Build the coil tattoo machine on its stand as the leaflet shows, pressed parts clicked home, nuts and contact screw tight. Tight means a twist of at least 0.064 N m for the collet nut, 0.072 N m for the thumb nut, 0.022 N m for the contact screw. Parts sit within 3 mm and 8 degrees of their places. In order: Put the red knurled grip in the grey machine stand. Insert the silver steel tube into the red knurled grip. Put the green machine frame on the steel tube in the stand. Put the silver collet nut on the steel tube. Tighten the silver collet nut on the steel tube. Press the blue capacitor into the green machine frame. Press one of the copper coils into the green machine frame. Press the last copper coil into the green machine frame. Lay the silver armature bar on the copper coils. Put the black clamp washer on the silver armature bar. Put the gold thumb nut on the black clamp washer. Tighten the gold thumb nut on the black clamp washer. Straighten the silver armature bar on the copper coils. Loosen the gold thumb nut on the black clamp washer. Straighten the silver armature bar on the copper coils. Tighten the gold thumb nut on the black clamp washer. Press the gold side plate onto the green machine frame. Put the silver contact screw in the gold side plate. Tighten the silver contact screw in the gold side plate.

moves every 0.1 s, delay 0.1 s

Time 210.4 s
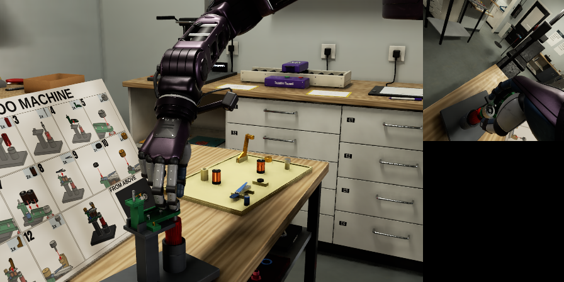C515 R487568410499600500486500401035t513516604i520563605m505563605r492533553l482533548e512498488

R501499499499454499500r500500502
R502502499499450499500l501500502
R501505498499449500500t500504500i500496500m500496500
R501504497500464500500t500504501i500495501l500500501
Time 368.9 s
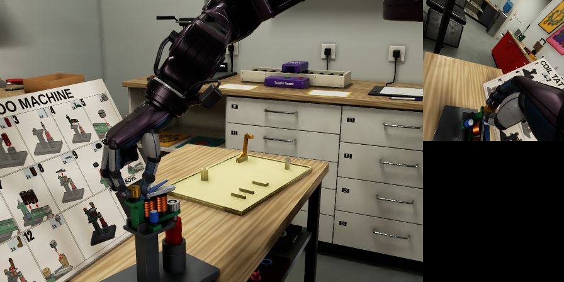C515 R474560397499600500405499468012t513526604i520551605m505551605r492535547l482535543e511504471

R501500500500502500500t500505499i500497499m500497499
R501500499500504500500t500501500i499500500m500500499r500499500
R501499499500492500500t500498500i500502500m500502500e498493504
R501496499501467500500t500496500i500504500m500504500e493480517
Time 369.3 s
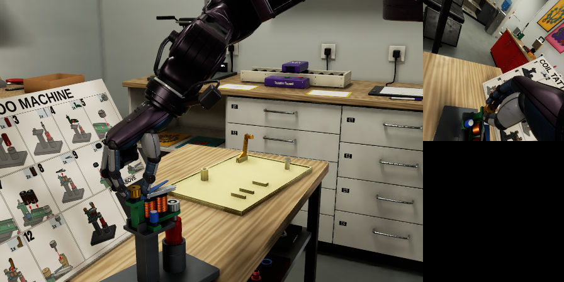C515 R474560397499600500405499470014t512525605i520551606m505552605r492535547l482535543e511503471

R501495500500451500500t500491500i500511500m500510500r500500501l500500501e490472522
R502496500500449499500t500490500r500499505l500499504
R501498500500452499500t500494500r500499504
R500498499499457500500t500499500i500502500m500502500l500499502
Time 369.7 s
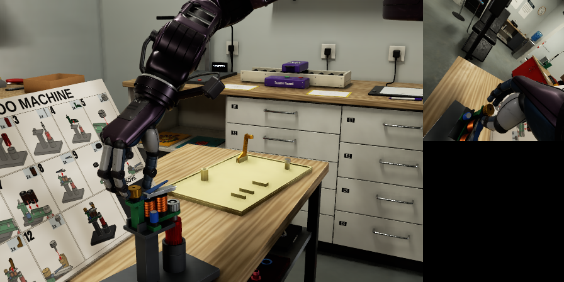C515 R475559397500600501441501420032t512516605i520561606m505561605r492534550l482534545e507492477

R499498498499461500500r500501503l501498503
R500498498499464500500r500500504l501499503
R500499498499462500500l501499502
R501503499500454500500l500500501e506524472
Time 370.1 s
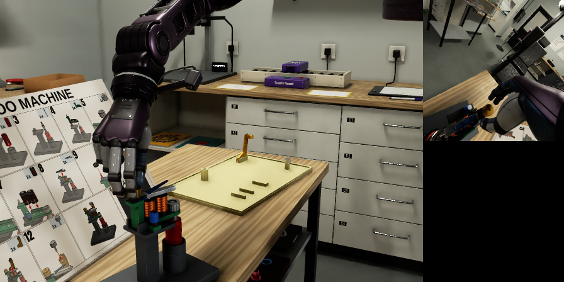C515 R475558397500600500490500400033t512517605i520562606m505562605r492534554l482532549e506492473

R502505498499452500500t500507500i500493500m500494500r500500501l500500501e505519458
R503504498499467500500t500503500i500497500m500498500
R502501498500486500500t501510498i500494499m500496499r500500499l500501500
Rt500505500i500494500m500495500r500500501l500501501
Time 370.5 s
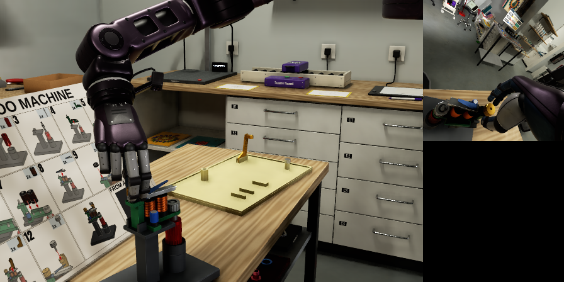C515 R475560397500600499542499409025t512521605i520558606m505559605r492534555l482532550e507497461

Rm500496500
Rt500497500i500495500m500496500r500500501
Rt501500500i500498500
Rt501509497i499495498m500497499r500500498l500500499
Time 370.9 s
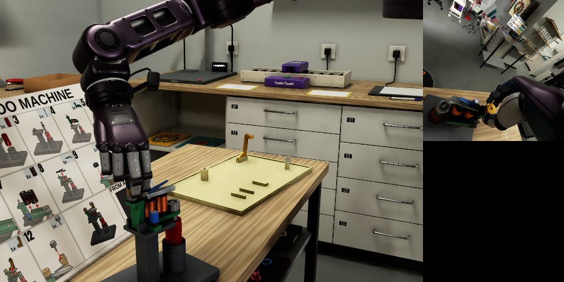C515 R475560398500600499542499409018t512523604i520553606m505554605r492534556l482533550e507496461

Rt501517495i499492497m500494498r500500497l500500498
hold
R501499499500503500500t501510497i499494498m500498499r500500497l501500498
R500499499500519501500t501511497i499493498m500496499l501500498
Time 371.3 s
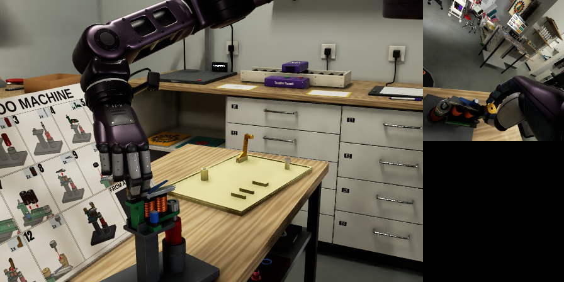C515 R475560398500600499542499409013t513526604i520551605m505552604r492534553l482533549e507496461

R500499499500536501500t501514496i498492497m500495498r500500498
R501499500500542500500r500500498l500500498
R501499500499541500500t502516494i498490496m500494497r500500498l500500498e497485526
R501499500500539500500t503519493i498489496m499492497r500500498e497485518
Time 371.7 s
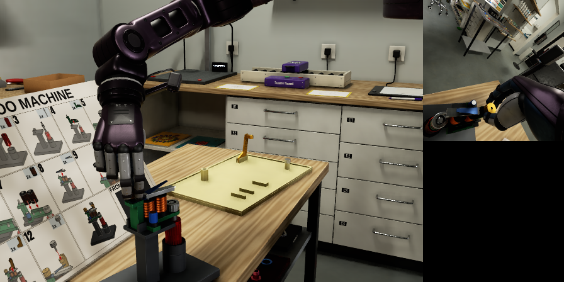C515 R475560397499600500497500400012t512527604i520551605m505552604r492534551l483533546e507494473

R502499499500538500500t503520492i498488496m499492496r500500498l500500498e500494513
R502499499499538500500
R502499499499542500500t504519493r499501499
R501499499500546500500
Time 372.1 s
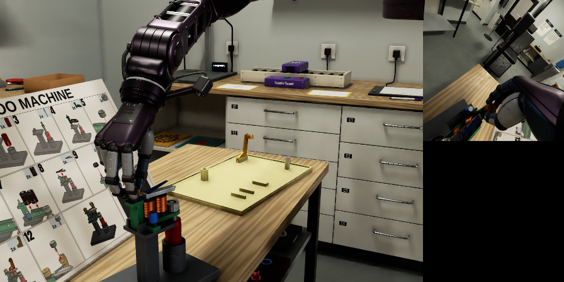C515 R475560397499600500447500415011t511528603i520551605m504552604r492533549l482533544e508496477

R500499498500550501500
R500499498500549501500t504516494i498490496m500493497r500501499l500501499e508523478
R500498499500538501500t501507498i499496499m500497499e505514479
R500498499501520500500t500499500i500501500m500501500r500499500l500499500
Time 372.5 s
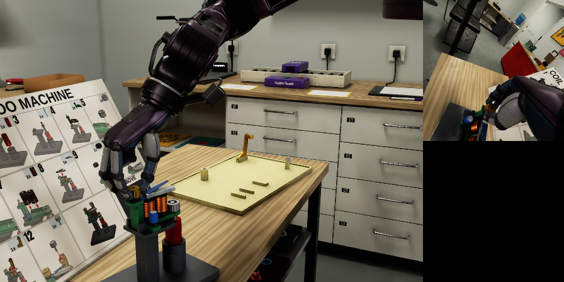C515 R474560397499600500406499465011t512528604i520551605m504552604r491535548l482534544e511504471

R501497500501489500500t500497500i500503500m500503500r500499501l500499501
R501495500501460500500t500496500i500505500m500505500
R501495501500447500500t500491500i500511500m500511501r500500502l500500502e489472524
R501497501500448499500t500492500i500509500m501508501r500501504l501500503
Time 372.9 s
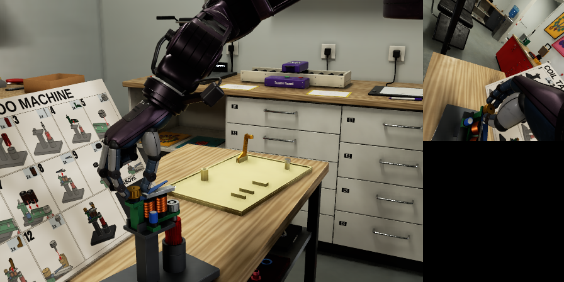C515 R475559397499600501418500443019t512524604i520555605m504556604r492534549l482533544e509499476

R501499500500452499500t501494500i500506500m501504501l501499503
R500499499500456500500r500499503
R499499499499461500500r500499503l500500501
R499499499499463500500l500500501
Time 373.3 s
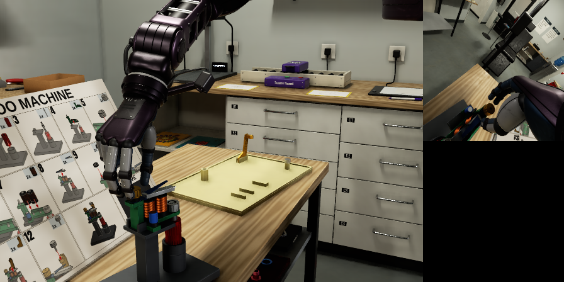C515 R475559397499600501469501405033t512517604i520562605m505562605r492534553l482532548e506490476

R500500499499459500500l500500501
R501503500500453500500r500501501l500500502e505521467
R502504499500456500500t500507501i499492500m500492500r500501501
R503503498499473499500t500503500i499498500m500498500
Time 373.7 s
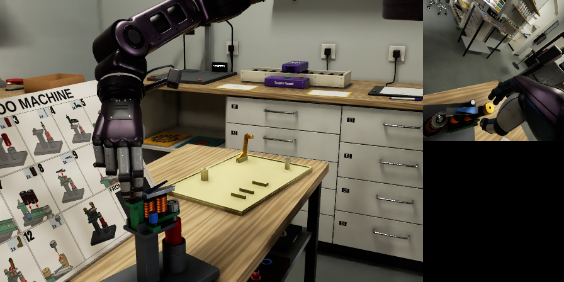C515 R475559398500600500527500404033t513516604i520562605m505561605r492534555l482532549e507497464

R502501498500489500500t500501500i500498500m500499500
Rt500505500i500495500m500495500
Rt500504500i500495500m500495500
R501499500i500494500m500495500
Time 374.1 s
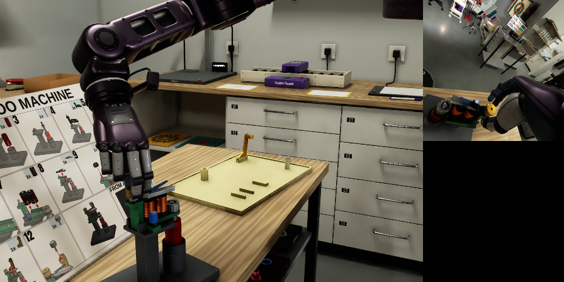C515 R475560398500600499543499410023t513521604i520557606m505556606r492534555l482533550e507497461

Rt500504500i500496500m500499500
Rt500504500
Rt500501500m500497499
Rt501509497i499495498m500493497r500500499l500500499
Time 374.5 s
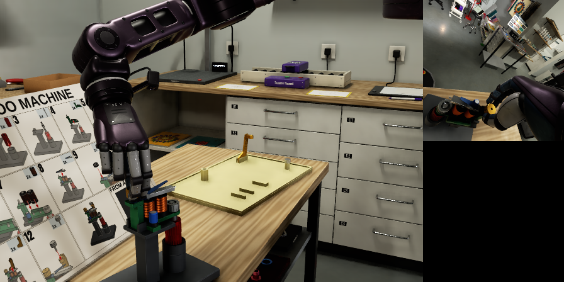C515 R475560398500600499543499410015t513525605i520552606m505554606r492534555l482533550e507497461

Rt501514495i499492497m499491496r500500497l501500498
Rt501514495
R501500499500506500500t501514495i499492498m499491497l501501498
R500500499500523500500t501514495r500500498l501500498
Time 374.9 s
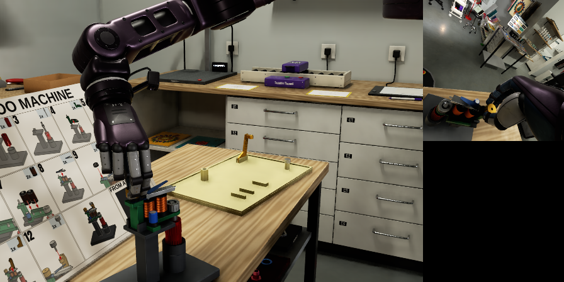C515 R475560398500600499542499409012t513527604i520550605m505553605r492534553l483533548e507497462

R500499499500539501500t501515495m500491497r500500498l500500498
R501499500500544501500i498492497r500500498l500500498e498490535
R501500500500542500500t501517494i498491497m500490496r500500498l500500498e498487526
R501500500500540500500i498491496r500500498e499492517
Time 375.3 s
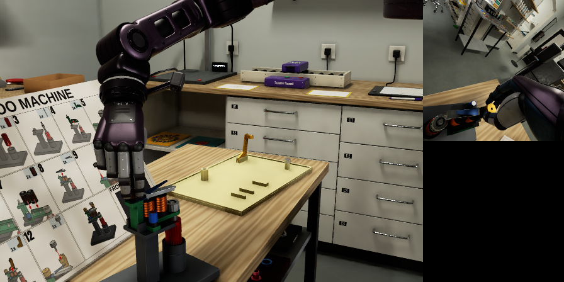C515 R475560397499600500493500400011t513528604i520550605m504552605r492534551l483533546e507494475

R502500500499539500500t501516495i498491497r500500498l500501498
R502500500499541500500t500514495i498492497m500491496r500501498
R501500500500545500500t500513495
R500500499500549501500t500512496i498494498m501492497l500501499
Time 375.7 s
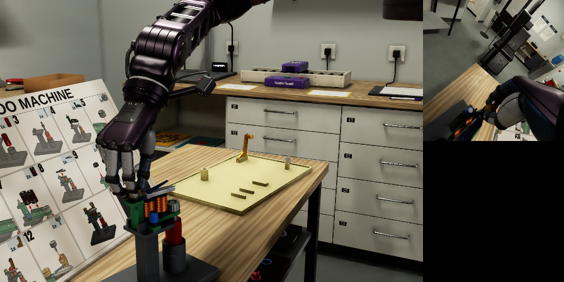C515 R475560397500600500441500419011t513528604i520550605m504552605r492534548l482534543e509498477

R500500499500550501500t500511497r499501499
R500499500500543501500t501512496e507518478
R500500500501526500500i499494498
R500500500t501512496i499495498m499493497r500501499
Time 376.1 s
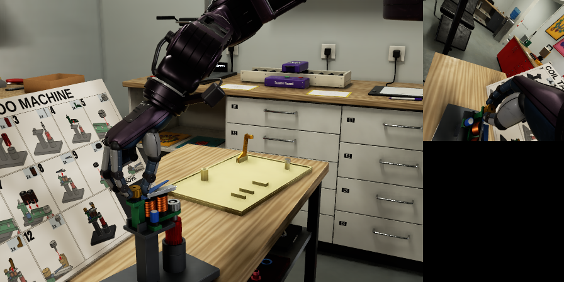C515 R474560397499600500405499469012t513527604i519550605m506552606r491535547l482535543e512506471

Rt500511496
Rt500508498i500497499m499495498
Rt500509497m500494498
Rt500511497i499495499
